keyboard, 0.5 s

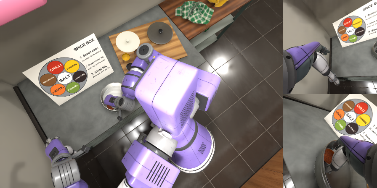R -134 1020 192, 0 100 0, -91 0 41, 43, tips 15 7 124, 15 86 125, 6 44 73, -10 40 65. L -278 735 -42, 0 100 0, 84 0 -54, 96, tips 15 12 123, 21 -106 124, 4 -106 125, -13 -107 122. Base. Camera 1060, 5 97 25, 100 -5 0

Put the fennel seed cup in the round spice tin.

R> r18 x1
